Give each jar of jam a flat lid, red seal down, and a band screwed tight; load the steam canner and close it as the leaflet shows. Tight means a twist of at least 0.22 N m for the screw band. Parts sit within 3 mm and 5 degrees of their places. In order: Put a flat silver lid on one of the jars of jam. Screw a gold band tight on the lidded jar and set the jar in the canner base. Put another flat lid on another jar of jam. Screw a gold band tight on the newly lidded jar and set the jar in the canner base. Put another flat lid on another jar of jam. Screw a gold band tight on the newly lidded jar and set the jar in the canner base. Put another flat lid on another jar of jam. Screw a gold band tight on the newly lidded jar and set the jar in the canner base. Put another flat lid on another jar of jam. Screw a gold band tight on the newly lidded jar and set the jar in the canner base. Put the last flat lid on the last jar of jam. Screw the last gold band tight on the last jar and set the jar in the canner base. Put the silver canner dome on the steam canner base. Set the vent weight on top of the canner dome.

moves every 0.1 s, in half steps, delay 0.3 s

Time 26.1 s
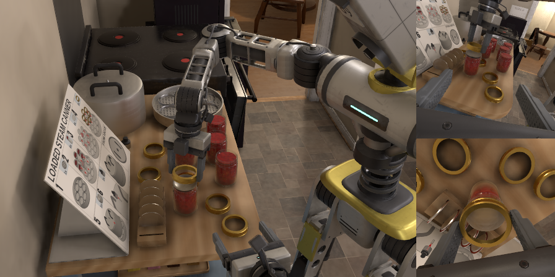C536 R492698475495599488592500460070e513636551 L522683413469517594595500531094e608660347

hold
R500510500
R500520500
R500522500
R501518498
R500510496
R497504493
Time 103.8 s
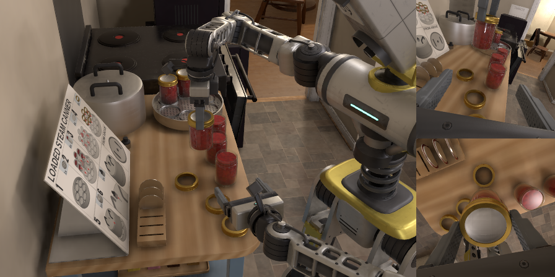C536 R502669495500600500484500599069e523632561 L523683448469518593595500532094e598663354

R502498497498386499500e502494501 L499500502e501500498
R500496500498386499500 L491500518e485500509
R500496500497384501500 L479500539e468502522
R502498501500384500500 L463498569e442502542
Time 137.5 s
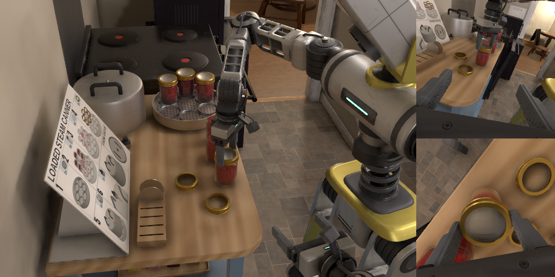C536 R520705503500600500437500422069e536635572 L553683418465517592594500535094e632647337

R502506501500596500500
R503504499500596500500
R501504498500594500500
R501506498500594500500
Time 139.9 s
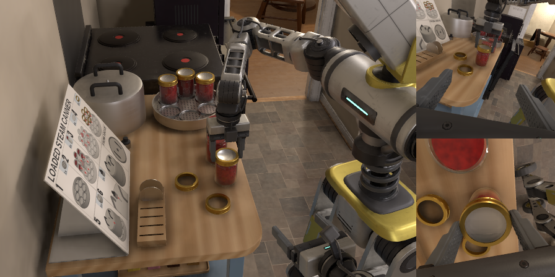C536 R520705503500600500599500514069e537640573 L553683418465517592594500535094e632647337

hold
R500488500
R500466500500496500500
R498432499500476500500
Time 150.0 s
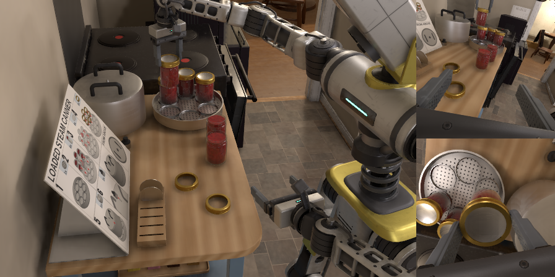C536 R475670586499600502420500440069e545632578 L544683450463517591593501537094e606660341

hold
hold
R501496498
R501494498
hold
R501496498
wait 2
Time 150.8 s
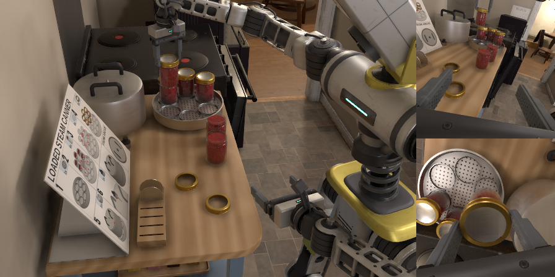C536 R475670586499600502420500440069e545632578 L544683450463517591593500537094e606660341

hold
R499512497
R498530496
R498548496
R499558497
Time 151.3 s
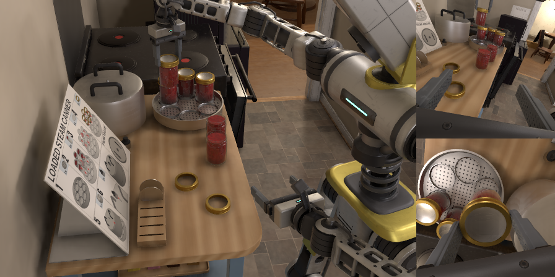C536 R474671586499600502420500440069e545632578 L545683450463517591593501537094e606660341

R501564498
R501564498
R501556498
R500548500
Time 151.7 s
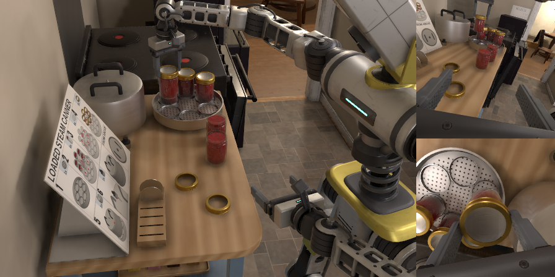C536 R474684585499600502420500440069e546633579 L544683450463517591593500537094e606660341

R502534501
R502522501
R501512498
R501508498
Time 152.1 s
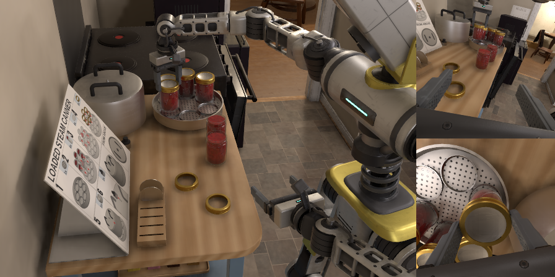C536 R474695585499600502420500441069e546634579 L544683450463517591593500537094e606660341

hold
hold
hold
R500500500
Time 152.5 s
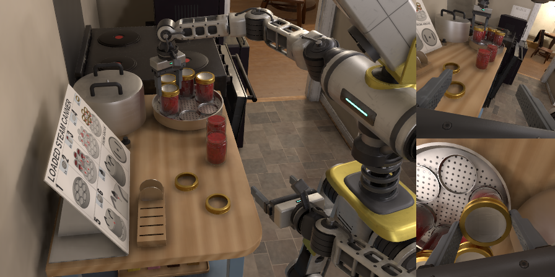C536 R474697585499600502420500440069e546635579 L544683450463517591593501537094e606660341

R500504500
R500502500
R500500500500500500514
hold
R500500500
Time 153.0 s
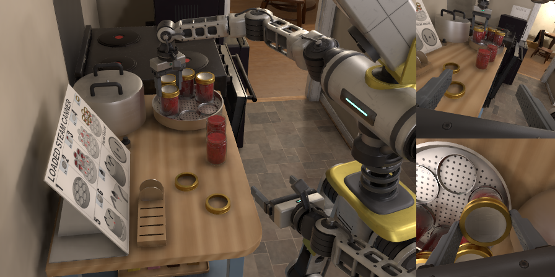C536 R474698585499600501420500440069e546635578 L544683450463517591593501537094e606660341

hold
R500498500
R500482500
R500464496
R499458478
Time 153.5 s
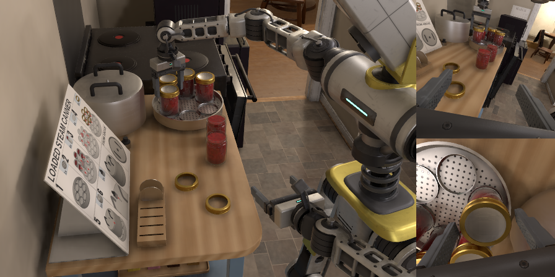C536 R474698585499600502420500440083e546635578 L545683450463517591593501537094e606660341

R498462454
R498482423504504500500
R497504397509508501500
R497514383513512501500e473508486
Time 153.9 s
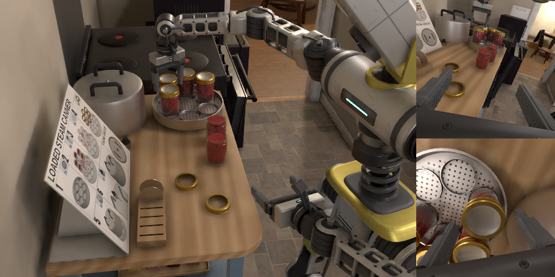C536 R474690581499600502420500440083e546634579 L545683450463517591593501537094e606660341

R496516380515516502500e460508478
R497514379518518504500
R497516379518518504500
R497516379518520504500
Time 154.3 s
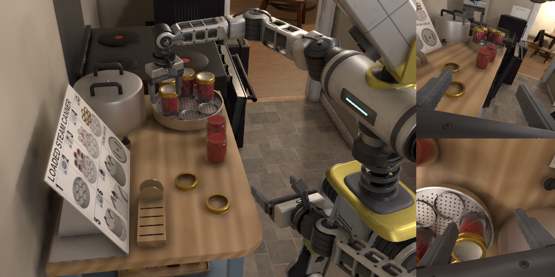C536 R473692557498599511415504448083e542635576 L545683450463517591593501537094e606659342

R497516379520520505500
R497514379521518508500
R496512380521518508500
R496514380519518507500
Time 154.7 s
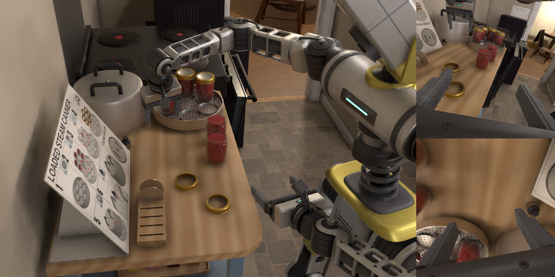C536 R472695531498597526408508461083e528640564 L545683450463517591593501537094e606659342

R496516380518518509500e439500385
R496516380520518510500e445476375
R495512382519518511500e454466364
R496512380517516510500e469476355
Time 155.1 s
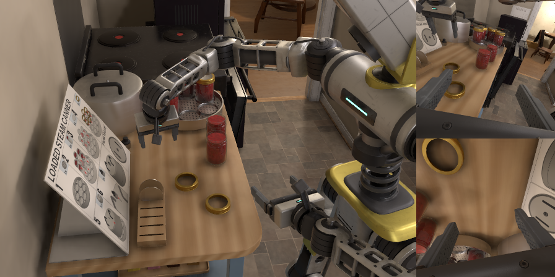C536 R471699506497591540404508475083e514644543 L544683450463517591593501537094e606659342

R497510383515514509500e486484351
R496512399511508509500e502498374 L500500500
R497516421507504507500e511510399
R498522450
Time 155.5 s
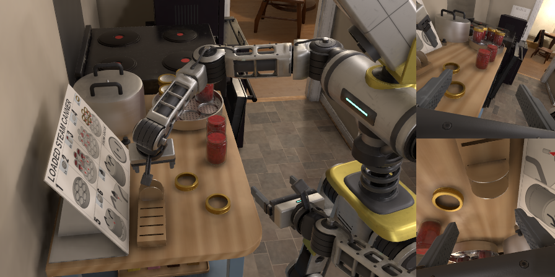C536 R470701480496585553401503488083e507638512 L544683450463517591593501537094e606660342

R499524471502502501500
R498518492
R500514500
hold
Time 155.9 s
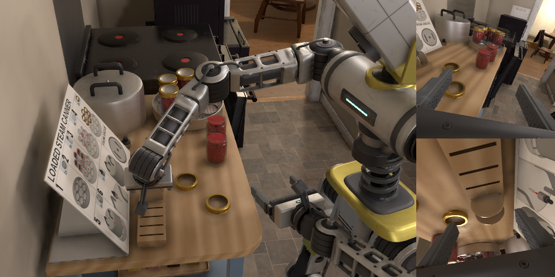C536 R469705468495582557400501491083e509641496 L544683450463517591593500537094e606660341

hold
hold
R498514508
R496528518
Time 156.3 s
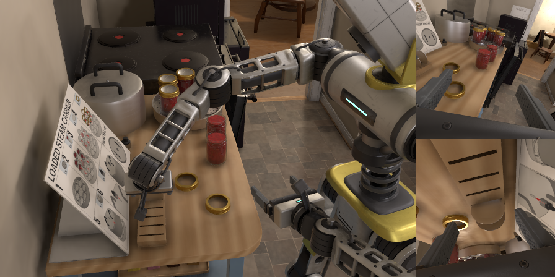C536 R469707468495582557400500491083e509642495 L545683450463517591593501537094e606660341

R494538525
R493538526
R495534523
R496528518
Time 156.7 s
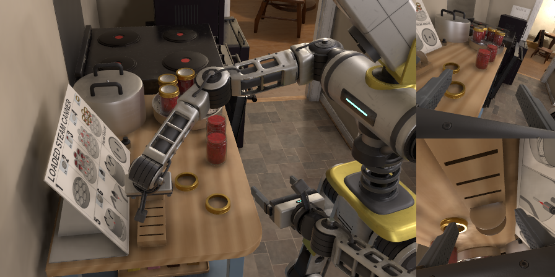C536 R468712471495582557400501491083e509644497 L544683450463517591593501537094e606660341

R497518512
R499512509
hold
hold
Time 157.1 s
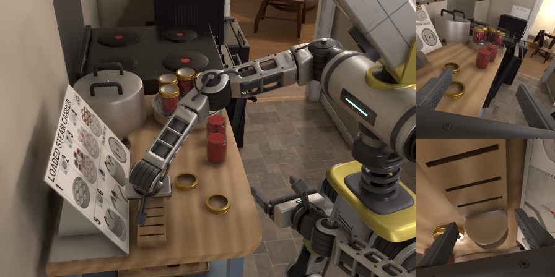C536 R467718475495582557400501491083e510647499 L545683450463517591593501537094e606660341

R498500499500500500477
hold
R500500500
hold
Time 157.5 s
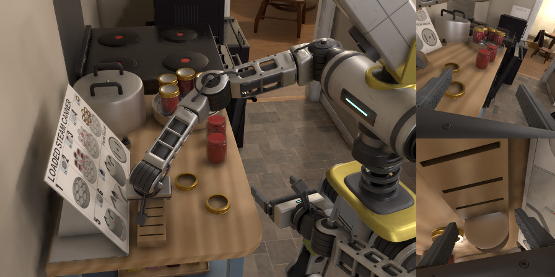C536 R467718476495582557400501491065e510648499 L545683450463517591593501537094e606660341

hold
R500500500499500502496
hold
hold
R500478500
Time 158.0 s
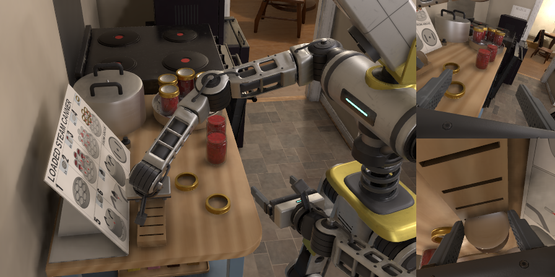C536 R467719476495582557400500491063e510648500 L545683450463517591593501537094e606660341

R502452501
R509424512498500499500
R518410528492500498500
R531428545472500497500
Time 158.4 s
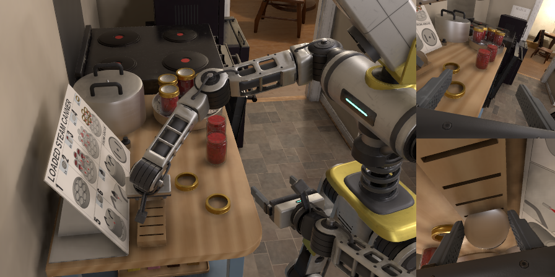C536 R467714476494582556400500491063e509645502 L544683450463517591593501537094e606660341

R543454557452502494500
R552478572441502492500
R560490581440502491500
R567498586435500491500
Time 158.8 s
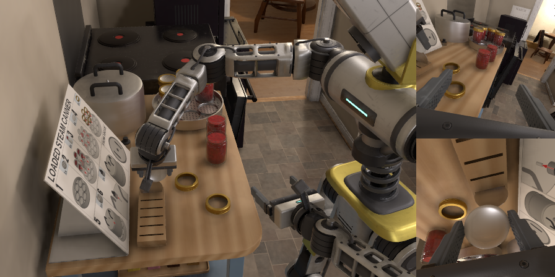C536 R474699484495592540400499490063e508635526 L545683450463517591593501537094e606660341

R568500584431500490500
R570500585426500490500
R571498588424500491500
R570492589424500491500
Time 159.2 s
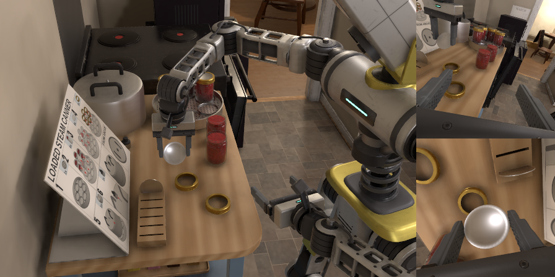C536 R487698501501600494400500491063e527636564 L545683450463517591593500537094e606660341

R568488591424500491500
R562490587433502494500
R555494583450504497500e577488519
R545500565466500498500
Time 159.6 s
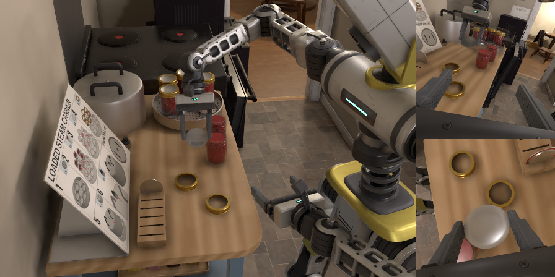C536 R502696520507581442401501490063e559631584 L545683450463517591593501537094e606660341

R531508545478498498500
R517514527489500498500
R506514513496500500500
R504510505
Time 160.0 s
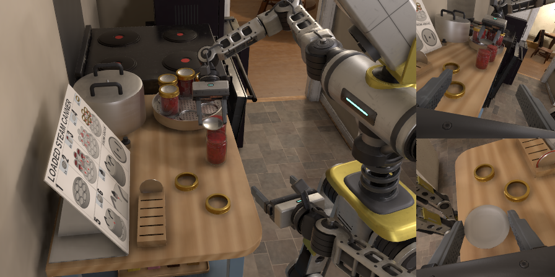C536 R512696534507561421400500491063e571629587 L545683450463517591593501537094e606660342

hold
hold
R500500496
R500502481
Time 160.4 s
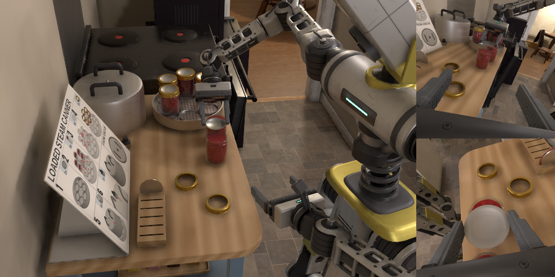C536 R513698536507560420400500491063e571629587 L544683450463517591593500537094e606660342

R500506465
R502510459
R503510464
R504510479
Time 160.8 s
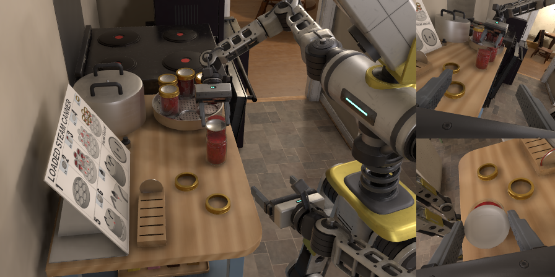C536 R513699532507560420400500491063e570629587 L545683450463517591593501537094e606660342

R502510489
R500508496
hold
hold
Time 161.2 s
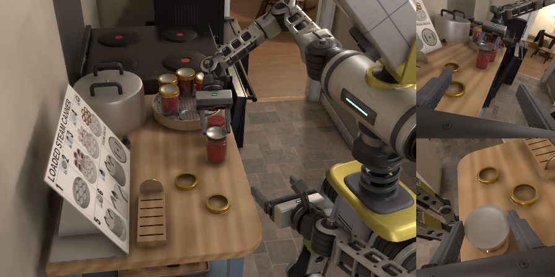C536 R514701527507560420400500491063e569630586 L545683450463517591593501537094e606660342

R500502500500500500514
R500502500500500500513
hold
R500498500
R499490506
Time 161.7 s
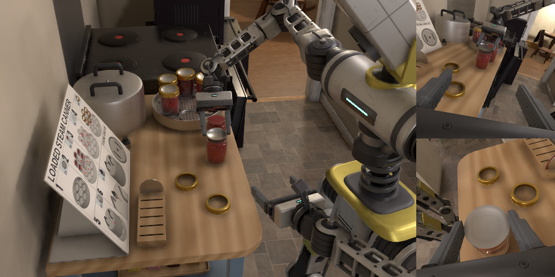C536 R514701526508560420400500491077e568630586 L545683450463517591593501537094e606660342

R498474515
R497464512502500501512
R499464494503498502500
R500480465510492511500
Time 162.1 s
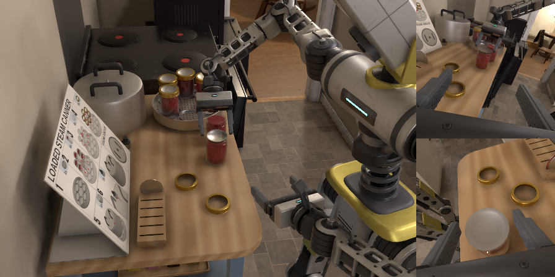C536 R513700527508560420400500491076e570629586 L544683450463517591593500537094e606660342

R502504431521482522500
R504524406537470532500
R504530397547458538500
R504530394550450540500
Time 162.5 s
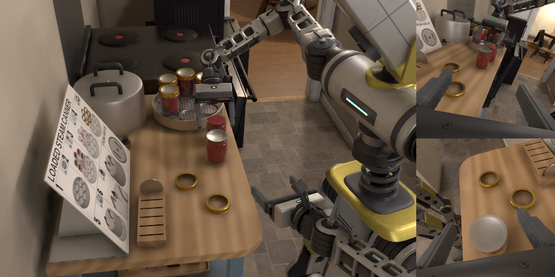C536 R513694523507565424401495487088e570628586 L545683450463517591593501537094e606660342

R501528395551446539500
R498526400552446534500e353546422
R497522405550450526500
R499524417545454518500
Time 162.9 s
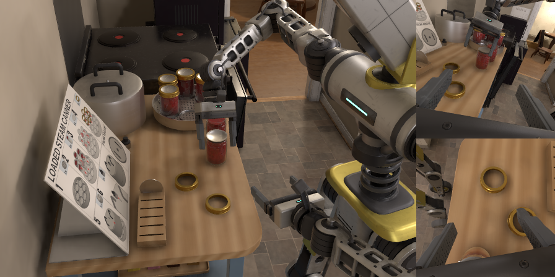C536 R514701501507588453415480451088e549634580 L545683450463517591593501537094e606660342

R502532431539458512500
R501534452530466509500
R501534472518480504500
R500528488509490501500
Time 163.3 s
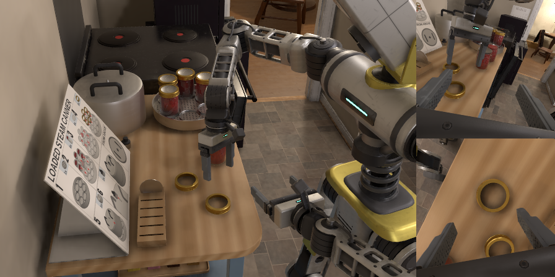C536 R514706482502599488442491419088e521641556 L544683450463517591593500537094e606660342

R499520497
R500512500
hold
hold
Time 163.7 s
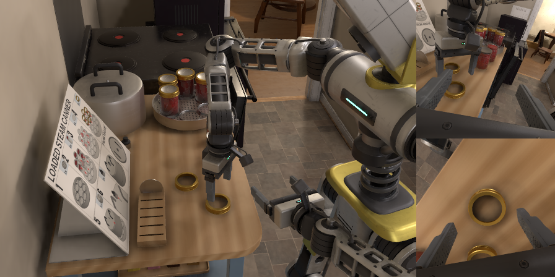C536 R514713477500600501454501411088e516644547 L545683450463517591593501537094e606660342

hold
hold
hold
R502502501
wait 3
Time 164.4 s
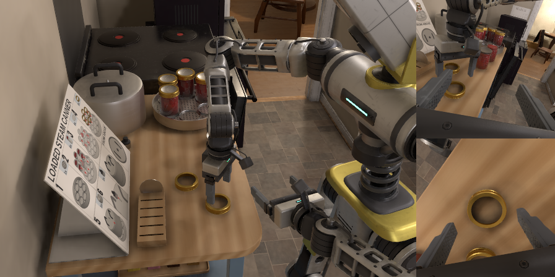C536 R514714477500600500454500411088e517645548 L545683450463517591593501537094e606660342

R498514499
R497528498
R497538498
R498542499
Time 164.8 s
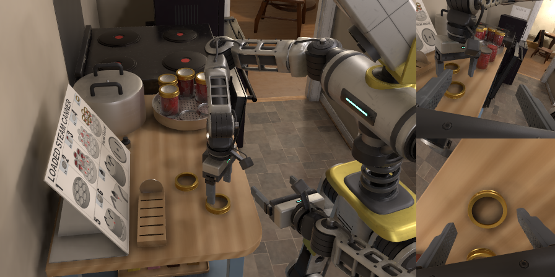C536 R514715477500600500454500411088e517645547 L545683450463517591593501537094e606660342

R498538499
R498530499
R498518499
R500512500
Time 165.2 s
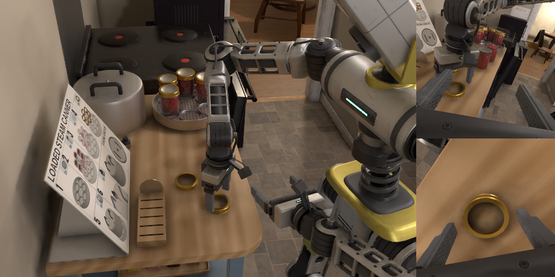C536 R514723477501600500454501411088e517649546 L545683450463517591593501537094e606660342

R500506500
hold
hold
R500500500500500500470
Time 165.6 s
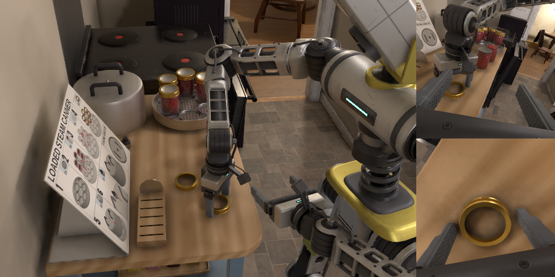C536 R514726476500600500454500411088e517650545 L545683450463517591593501537094e606660342

hold
hold
hold
hold
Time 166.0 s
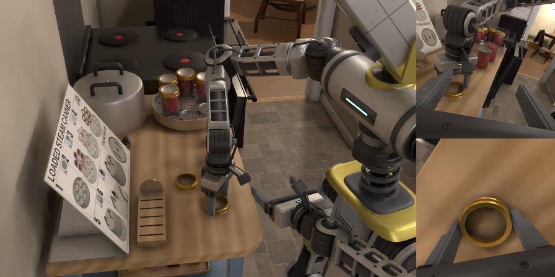C536 R514726476500600500454500411070e517650545 L545683450463517591593501537094e606660342

hold
R500478500
R500452500500498500500
R500416500499486502500
R500390504498468503500
R500388531497442505500
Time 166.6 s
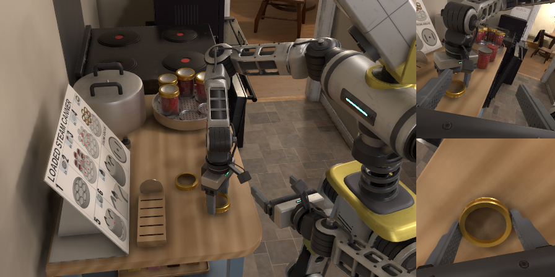C536 R513722476500600500454500411070e517648546 L544683450463517591593501537094e606660342

R501408564498422508500e541446574
R502442600498418508500e575454604
R503472626499422509500
R502490635499424509500
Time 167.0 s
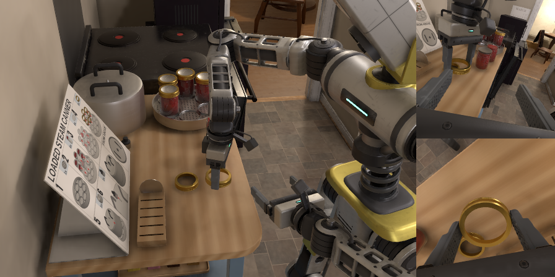C536 R514700483496600497491497400070e521638556 L544683450463517591593500537094e606660342

R503496633501426510500
R502498619502440508500
R499502600503458507500
R497506573502472504500
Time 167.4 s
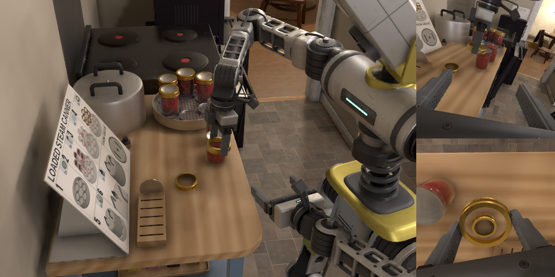C536 R514696510492599492546497411070e548633580 L545683450463517591593501537094e606660342

R499508548501482503500
R499510528502490501500
R500512512502496501500
R498508503
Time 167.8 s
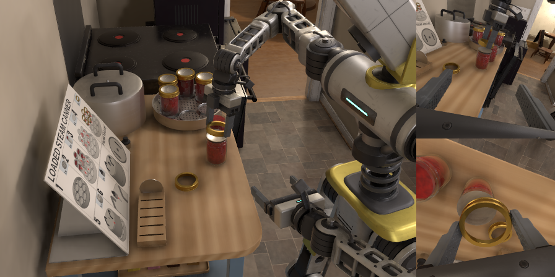C536 R514697527490599491565500424070e566631586 L545683450463517591593501537094e606660342

hold
R500500500
hold
hold
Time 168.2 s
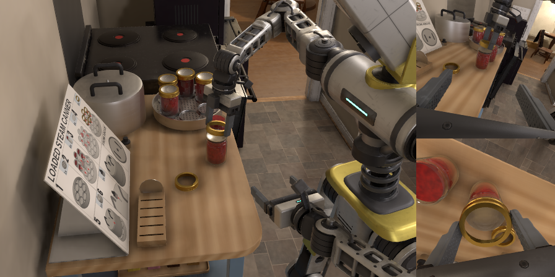C536 R514698528490599492567500425070e567630586 L545683450463517591593501537094e606660342

R500510500
R502520501
R502520501
R500516500
R496508495
R494502494
